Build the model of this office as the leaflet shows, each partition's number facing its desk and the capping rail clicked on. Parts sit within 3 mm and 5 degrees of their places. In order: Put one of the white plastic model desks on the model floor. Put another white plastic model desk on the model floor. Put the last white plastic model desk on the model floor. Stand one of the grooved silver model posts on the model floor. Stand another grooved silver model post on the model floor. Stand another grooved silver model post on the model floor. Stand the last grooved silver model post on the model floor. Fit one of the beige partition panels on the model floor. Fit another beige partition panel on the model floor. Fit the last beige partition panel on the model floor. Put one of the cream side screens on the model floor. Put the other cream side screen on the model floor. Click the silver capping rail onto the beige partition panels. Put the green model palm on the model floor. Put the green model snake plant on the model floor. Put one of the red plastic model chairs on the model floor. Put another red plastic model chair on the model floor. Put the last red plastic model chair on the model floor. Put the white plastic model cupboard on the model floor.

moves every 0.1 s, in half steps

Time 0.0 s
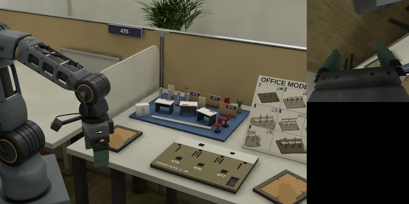C523 R461643495500600500463500593094e386570528

hold
R500496500
R500482500e500482500
R500466500e500464500
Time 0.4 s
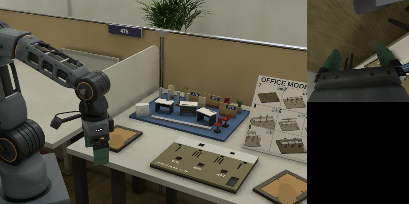C523 R461641495500600500463500593094e386570528

R500452500e500454500
R500446500e497456501
R500446500e497456501
R500454500e500456500
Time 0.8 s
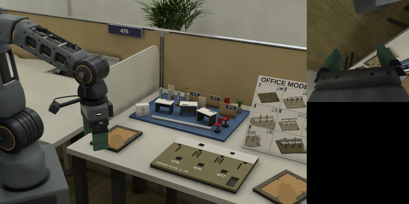C523 R461630495501600500463500593094e386560528

R500458500e500456500
R500458500e500456500
R500462500e503456499
R500474500e505460497
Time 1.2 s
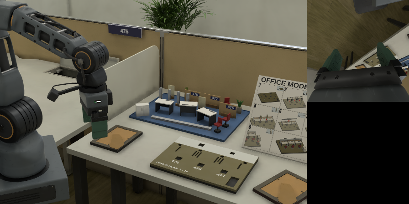C523 R461621495500600500463500593094e386551528

hold
hold
hold
hold
hold
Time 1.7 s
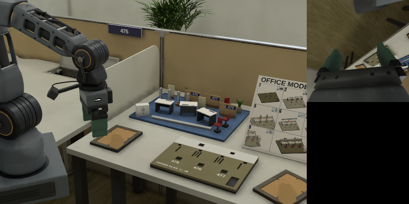C523 R461621495500600500463500593094e386548528

B501500499
B506500491
B514500479
B523499464
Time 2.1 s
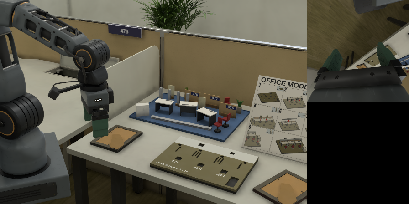C523 R462621494501600500465500594094e389548529

R503500499 B531499451
B538498441
B543497433
B548497426
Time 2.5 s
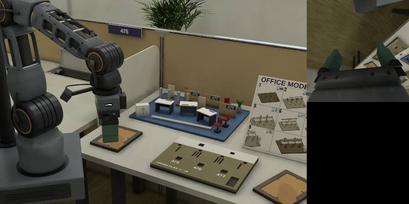C523 R472621486501600500481500598094e405548533

B550496424
B551496423
B551496423
B548497429
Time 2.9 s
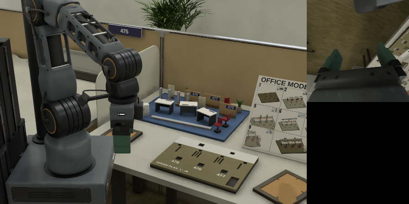C523 R483621473500600500504500600094e429548533

B543497435
B538498443
B532498453
B524499466
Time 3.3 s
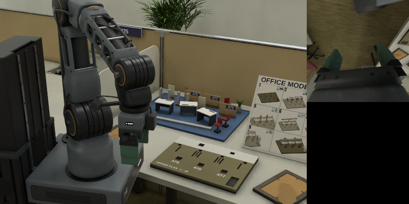C523 R490621461500600500521500598094e447548530

B514499479
hold
R499500502 B501499502
B502499509
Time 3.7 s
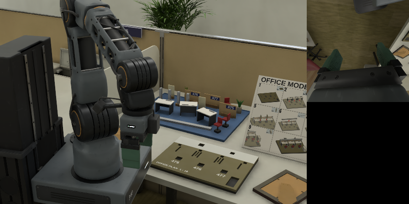C523 R491621458500600500524500597094e450548529

B503499515
B504500522
B505500528
B507500534
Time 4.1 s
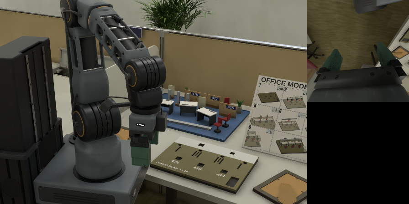C523 R497621461500600500519500598094e452548529

R502500501 B508500540
B510500546
B511500552
R502500501 B512500558
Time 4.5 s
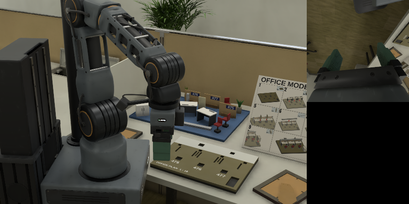C523 R508621468500600500506500600094e454548529

B512500563
B513500567
B515500571
B516501576
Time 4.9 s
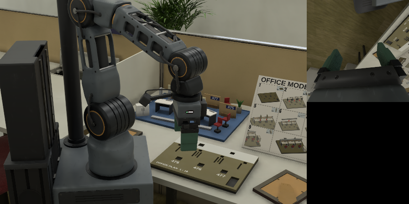C523 R522621480500600500488500599094e458548530

B516501581
B516501584
B517501586
R502500501 B518501588
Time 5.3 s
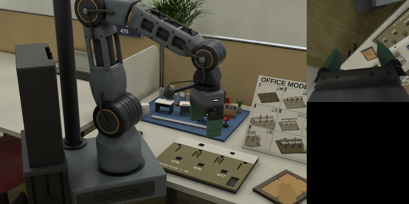C523 R536621498500600500465500594094e462548533

B519501590
B519501592
B518502593
B519502594
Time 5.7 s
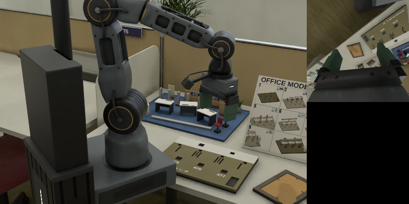C523 R546621521500600500443500582094e466548536

B519502593
B519502591
B518502591
B518502590
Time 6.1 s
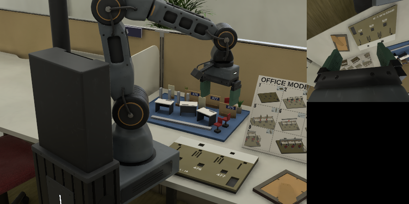C523 R550621547500600500424500565094e469548541

B518502587
B518502584
B517502582
B516502578
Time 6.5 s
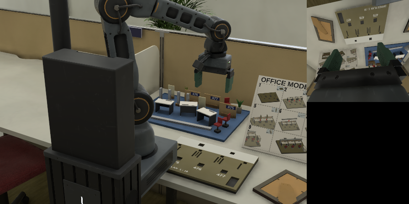C523 R548621571500600500410500544094e471548546

B515501574
B514501569
B514501566
B513501561
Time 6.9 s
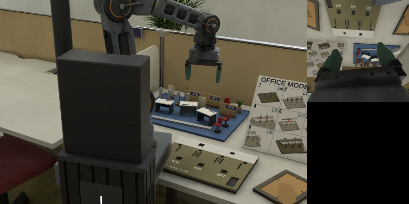C523 R541621591500600500403500525094e471548550

B512501555
B510501549
B509501545
R501500498 B508501539
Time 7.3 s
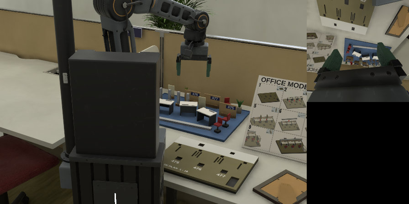C523 R534621604500600500401500510094e471548553

B507501533
B506501526
B504501520
B503501515
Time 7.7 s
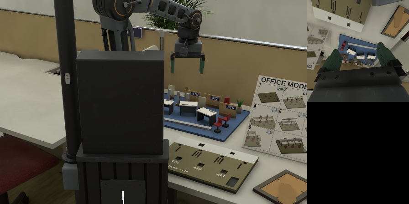C523 R529621611500600500400500502094e470548555

B502501508
hold
hold
hold
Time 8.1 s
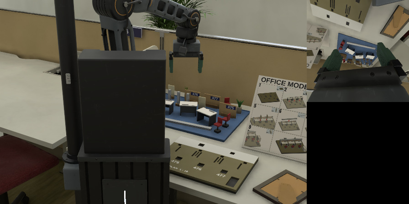C523 R528621612500600500400500500094e470548555

B502500503
B511500516
B523501535
B532501549
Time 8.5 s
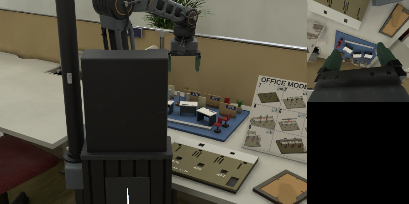C523 R525621619500600501400500495094e470548559

R499500504 B536502551
B532501545
B523501532
hold
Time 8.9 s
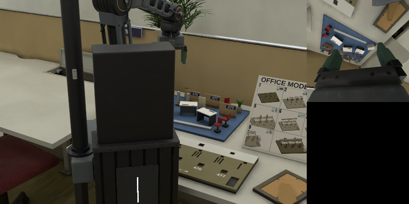C523 R514621638500600500402500482094e468548571

R501500496
hold
hold
R501502503500500500466 B500500500
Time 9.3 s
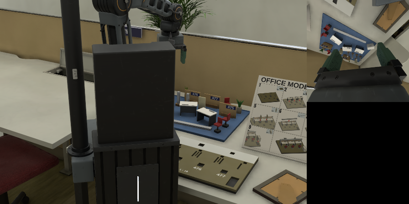C523 R514621638500600500402500482094e468548571

R509510505500498500500
R519522513500496500500
R530538523500492500500
R540552530500488500500
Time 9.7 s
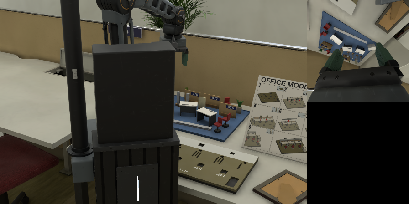C523 R518625640500600500402500479083e471547576

R556568540500484500500
R566578547500480500500
R573584552501476498500
R575586554501472498500
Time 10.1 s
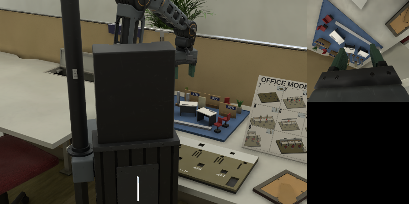C523 R531641650500600500406499466060e485548593

R573590552501470498500
R572594549503468499500
R569594546503468499500
R564592542501472498500
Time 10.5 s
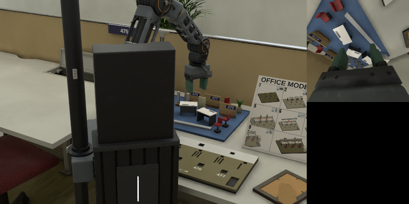C523 R546660660499600500416500446060e502557611

R557588538501478498500
R549580531501482498500
R537568521503486499500
R527556515503490499500
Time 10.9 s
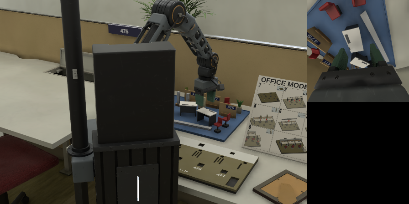C523 R556677666500600500424500435060e513569622

R514540509501494498500
R505530504
R500516500500498500500
hold
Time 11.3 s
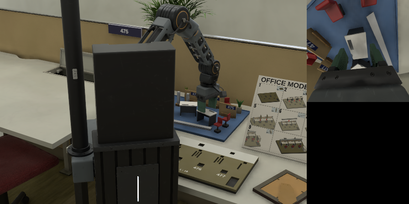C523 R558684667500600500426500432060e516574625

R500500500
hold
hold
R500506500
R499512497
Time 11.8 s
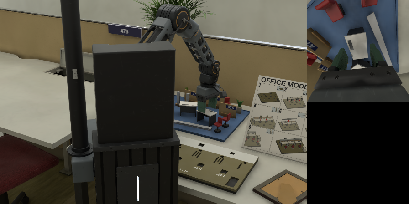C523 R558684667500600500426500432060e517574625

R501522498
R501526498
R500522500
R500514500
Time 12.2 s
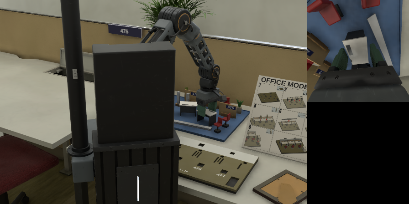C523 R558689667500600500426500432060e518576626

hold
hold
hold
R501500498500500500460
R500500500500500500460
